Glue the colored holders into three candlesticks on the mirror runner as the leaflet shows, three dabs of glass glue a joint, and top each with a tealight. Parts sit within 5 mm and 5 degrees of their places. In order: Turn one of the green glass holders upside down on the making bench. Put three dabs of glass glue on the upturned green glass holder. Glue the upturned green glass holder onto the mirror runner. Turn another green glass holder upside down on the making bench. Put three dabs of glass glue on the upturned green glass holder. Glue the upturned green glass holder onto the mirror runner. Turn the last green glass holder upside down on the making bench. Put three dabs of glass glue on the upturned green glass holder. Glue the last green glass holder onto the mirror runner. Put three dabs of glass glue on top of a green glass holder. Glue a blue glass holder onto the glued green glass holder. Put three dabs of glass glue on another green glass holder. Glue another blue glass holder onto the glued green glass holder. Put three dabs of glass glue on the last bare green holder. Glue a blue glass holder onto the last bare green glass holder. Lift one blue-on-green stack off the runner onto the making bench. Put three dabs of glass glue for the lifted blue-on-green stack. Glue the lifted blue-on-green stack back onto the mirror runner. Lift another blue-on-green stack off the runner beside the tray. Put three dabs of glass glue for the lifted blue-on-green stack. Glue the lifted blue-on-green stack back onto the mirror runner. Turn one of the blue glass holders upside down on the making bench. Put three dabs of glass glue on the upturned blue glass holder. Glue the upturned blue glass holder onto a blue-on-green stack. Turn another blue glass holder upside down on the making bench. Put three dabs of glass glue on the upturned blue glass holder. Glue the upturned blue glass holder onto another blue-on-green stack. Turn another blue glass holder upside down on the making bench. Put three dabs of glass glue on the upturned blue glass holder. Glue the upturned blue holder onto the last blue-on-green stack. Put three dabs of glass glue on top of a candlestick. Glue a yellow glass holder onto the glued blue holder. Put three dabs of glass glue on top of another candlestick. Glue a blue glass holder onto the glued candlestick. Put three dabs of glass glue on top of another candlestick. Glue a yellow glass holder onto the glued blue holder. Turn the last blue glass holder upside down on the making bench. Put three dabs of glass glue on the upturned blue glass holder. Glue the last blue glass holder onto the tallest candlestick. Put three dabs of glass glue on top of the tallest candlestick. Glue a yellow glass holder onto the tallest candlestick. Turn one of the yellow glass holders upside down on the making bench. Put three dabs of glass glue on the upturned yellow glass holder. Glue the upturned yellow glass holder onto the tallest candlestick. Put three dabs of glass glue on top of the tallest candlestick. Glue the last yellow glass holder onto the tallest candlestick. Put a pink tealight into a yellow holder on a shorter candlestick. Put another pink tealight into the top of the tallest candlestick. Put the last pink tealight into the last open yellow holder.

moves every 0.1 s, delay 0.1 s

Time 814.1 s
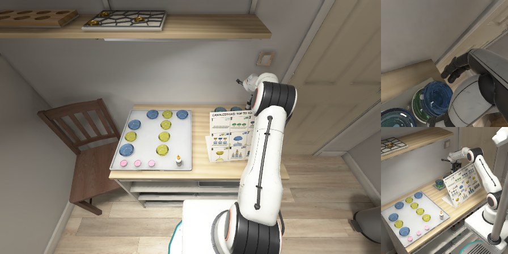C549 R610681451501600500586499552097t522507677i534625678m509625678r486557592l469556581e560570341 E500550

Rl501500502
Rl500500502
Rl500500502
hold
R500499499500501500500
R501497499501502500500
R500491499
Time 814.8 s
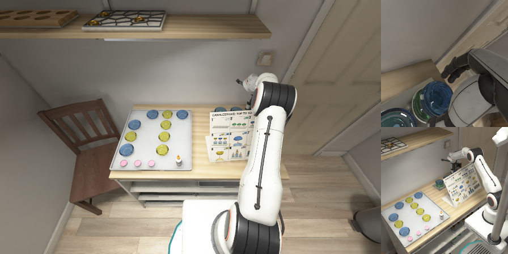C549 R610681451501600500586499551097t521507677i534625678m509625678r486557594l470556584e559570341 E500550

R500485498
R499480498
R499479498
R500481499
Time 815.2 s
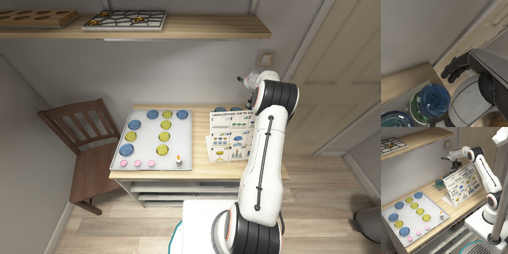C549 R611676451501600501587499550097t521507677i534625678m509626678r486557594l470556584e559568339 E500550

R500484500
R500489499
R500493499
hold
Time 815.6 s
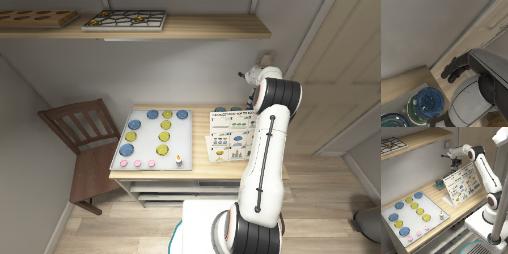C549 R611669451501600501587499550097t521507677i534625678m509626678r486557594l470556584e559565338 E500550

hold
R499499499
R496497499500499499500
R492496499499496498500
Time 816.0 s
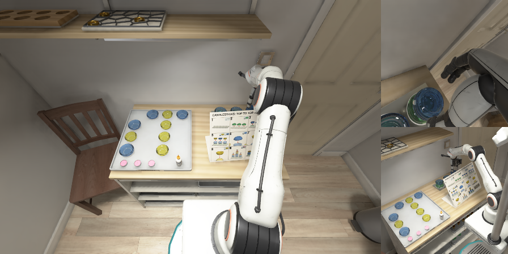C549 R610669451501600500586499550097t521507677i534625678m509626678r486557594l470556584e558565337 E500550

R486494497499493496500
R480494495498490494500
R474491494498487493500
R471490494498485492500
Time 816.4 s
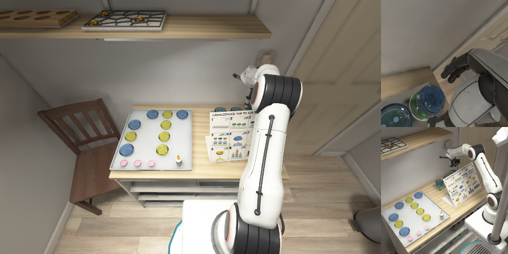C549 R604666450508600499579494561097t521507677i534625678m509626678r486557594l470556584e555561335 E500550

R469490493498485492500
R469492493497485493500
R467493492497485494500
R465493491497484494500
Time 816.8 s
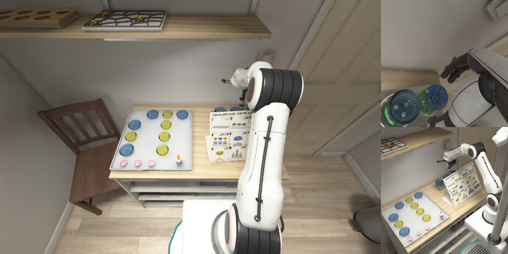C549 R591662447521598499562488578097t521507677i534625678m509626678r486557594l470556584e549554330 E500550

R464494491498484495500
R463495491498484495500
R461497491497484495500
R459497491497483496500
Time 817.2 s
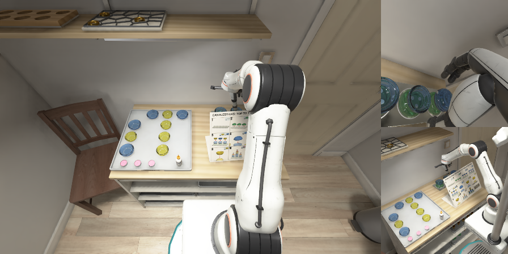C549 R576660444530595502540486591097t521507677i534625678m509626678r486557594l470556584e544548324 E500550

R458499492497483497500
R457500493498484497500
R454501494498484498500
R453501494498484498500
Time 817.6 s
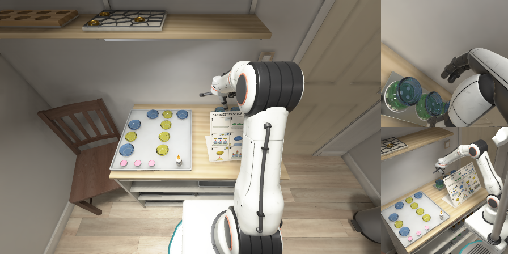C549 R557660442535593507515487598097t521507677i534625678m509626678r486557594l470556584e538544319 E500550

R451502496498484498500
R452502499498485499500
R457504500499487500500
R463504500499489500500
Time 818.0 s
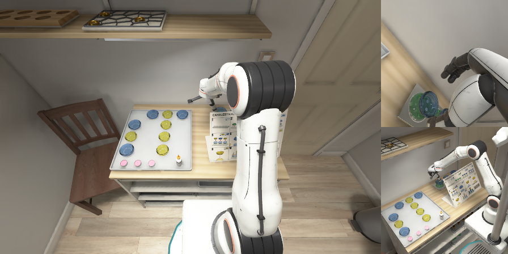C549 R536661441536592513491490599097t521507677i534625678m509626678r486557594l470556584e533543317 E500550

R474504499499492500500
R485501500500495501500
R494499500
hold
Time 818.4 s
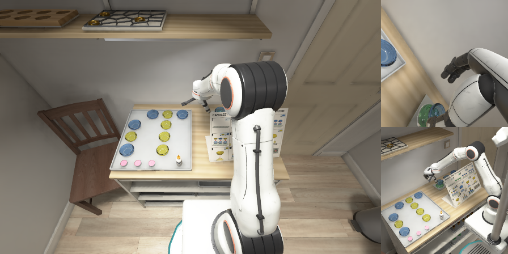C549 R526662442535592516480491598097t521507677i534625678m509626678r486557594l470556584e530543318 E500550

R501499499
hold
hold
Rt500498500i498504501m499492498
Rt500491500i495510501m498469486
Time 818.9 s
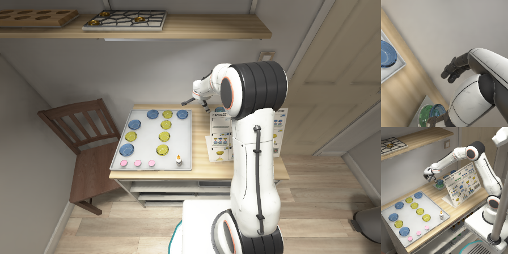C549 R525662442535592516481490598097t521507677i534625678m509626678r486557594l470556584e530543318 E500550

Rt500484500i492513501m498448461
Rt500483499i491517498m500450443
Rt500487498i493512497m503471447
hold
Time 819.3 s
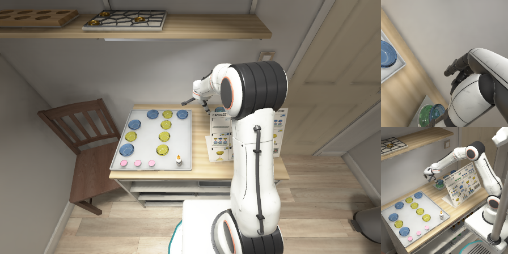C549 R526662442535592516481490598094t521491677i526642679m507571637r486557594l470556584e530543318 E500550

Rm500498488
Rm500500496
hold
R500499499t500507502i499492502
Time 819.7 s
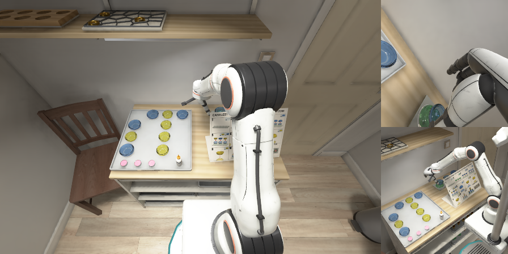C549 R526662442535592516481490598099t521485675i522648676m509562606r486557594l470556584e530543318 E500550

R495499500500499500500t500512502i499486502
R489500502500497499500t500515501i500484501
R478502505500494499500t500511500i500489500
R468504507501492499500t500508499i500497499
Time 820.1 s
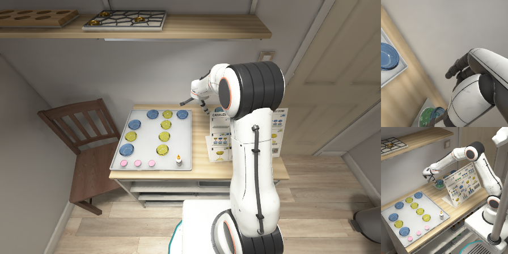C549 R522662443535592517477491597076t521499677i521632678m509562605r486557594l470556584e529544318 E500550

R458505509501490499500t500503500i500496500
R452505510501489498500t500504500
R451505510501488498500i500495500r500500499
R452505510502488498500t500501500i500499500r499500500
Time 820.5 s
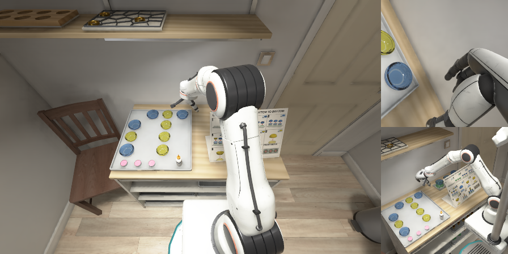C549 R503665447535591523463491592068t521505677i521627678m509562605r486557594l470556584e524548322 E500550

R451505510503488497500t500501500i500498500
R451506509503488496500t500501500i500501500
R450507507504487495500
R449508505504487494500r501500500
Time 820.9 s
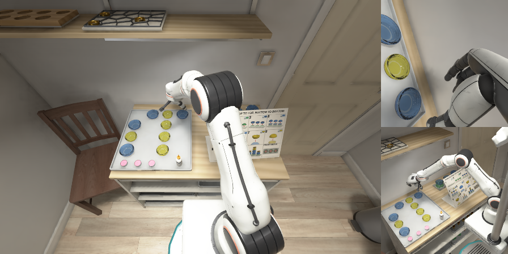C549 R481668452535588532446492584066t521506677i521625678m509562605r485557594l469556584e515554327 E500550

R451509502505487494500
R452509500505486493500
R453508498505486493500
R452506496506485493500
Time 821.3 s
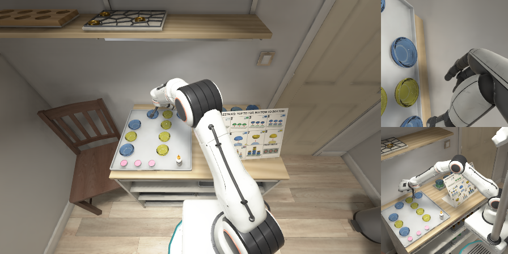C549 R460673454538582544430494571066t521507677i521626678m509562605r486557594l470556584e506562329 E500550

R455506494506486493500
R458507493506487493500
R464511493506488494500
R472513494505491495500
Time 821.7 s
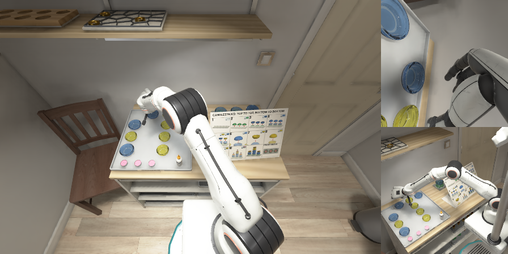C549 R440676452537573558417498555066t521507677i521626678m509562605r486557594l470556584e497569329 E500550

R482515496503494497500
R489517497502495498500
R495516498
R497514499
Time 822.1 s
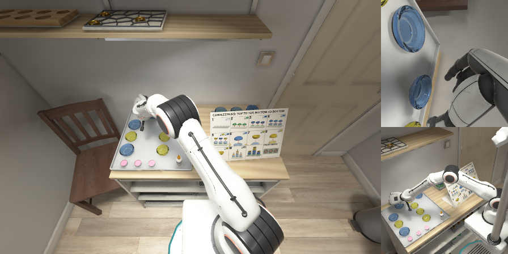C549 R433683451536569564412501548066t521507677i521626678m509562605r486557594l470556584e492575330 E500550

R499510499
R501505499501499500500
hold
R501500499
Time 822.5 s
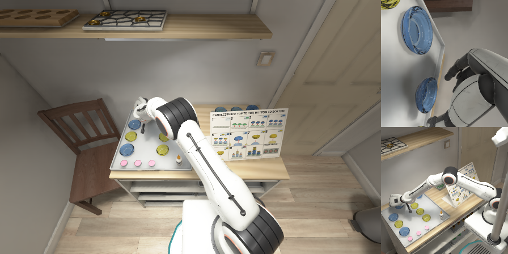C549 R432687451535568564412501547066t521507677i521626678m509562605r486557594l470556584e491578331 E500550

hold
R501499499
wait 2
R502498499
R503498499
hold
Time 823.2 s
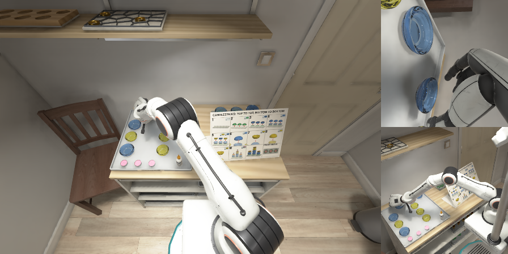C549 R432688451535568564412501547066t521507677i521626678m509562605r486557594l470556584e491578331 E500550

hold
hold
R501502498
R500505498
R500509498
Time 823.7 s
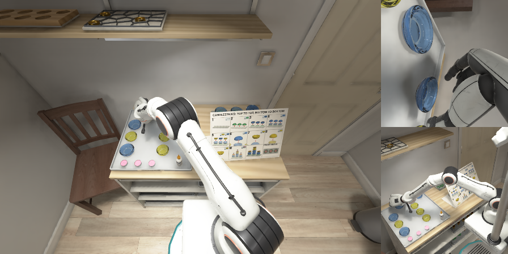C549 R432688451535568564412501547066t521507677i521626678m509562605r486557594l470556584e491578331 E500550

R500510498500500501500
R500509498
R501507498
R501506498
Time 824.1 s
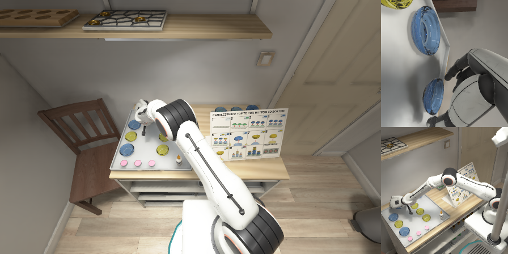C549 R432692450534568564412500547066t521507677i521626678m509562605r486557594l470556584e490581332 E500550

R501504499
R500502499
R501501499
R501500499
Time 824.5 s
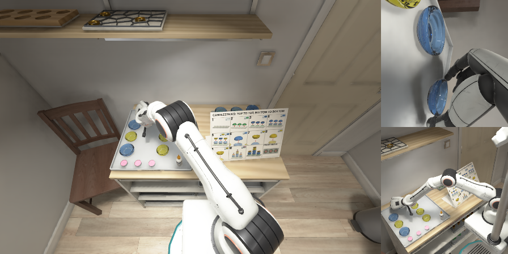C549 R432695450534568564412500547066t521507677i521626678m509562605r486557594l470556584e490582333 E500550

hold
hold
R502499499
R502500499
hold
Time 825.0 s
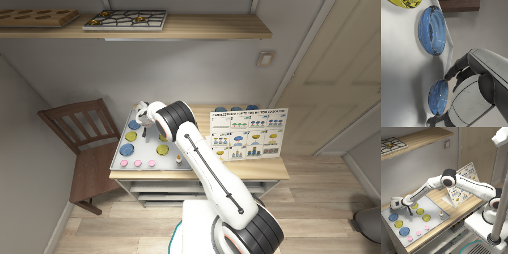C549 R432695450534568564412500547066t521507677i521626678m509562605r486557594l470556584e490583333 E500550

hold
hold
Rt500504500i500494500
hold
Rt500504500i500494500
